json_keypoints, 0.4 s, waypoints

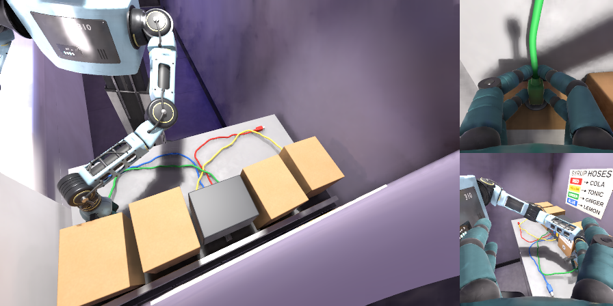R 353 -166 1307, -4 100 -7, 100 4 -2, 112, tips 19 -66 131, 19 66 131, -19 66 131, -19 -66 131. L 574 69 907, 11 4 -99, -29 96 0, 2, tips 18 8 132, 19 -11 131, -19 -16 130, -19 15 131. Base. Camera 758 386 1689, -51 13 -85, 4 99 13
{"right": {"points": [357.5, -285.7, 1315.2, 287.3, -168.5, 1307.9, 418.9, -163.8, 1305.7], "thumb": [18.6, -65.8, 131.2], "index": [18.6, 65.7, 131.2], "middle": [-18.6, 65.7, 131.2], "ring": [-18.6, -65.7, 131.2]}, "left": {"points": [560.6, 64.7, 1025.6, 571.0, 80.0, 906.6, 577.5, 58.6, 906.5], "thumb": [18.5, 7.5, 132.1], "index": [18.6, -11.1, 131.1], "middle": [-18.6, -15.8, 130.2], "ring": [-18.6, 15.1, 130.7]}, "base": [0.0, 0.0, 0.000]}

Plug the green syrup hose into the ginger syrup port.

{"right": {"points": [357.3, -286.3, 1315.2, 287.0, -169.0, 1308.0, 418.6, -164.3, 1305.7]}, "left": {"points": [559.5, 63.6, 1025.3, 560.4, 110.3, 906.3, 585.8, 26.1, 906.0], "thumb": [18.5, 43.8, 130.2], "index": [18.6, -43.7, 130.5], "middle": [-18.6, -42.6, 130.7], "ring": [-18.6, 42.2, 131.1]}}
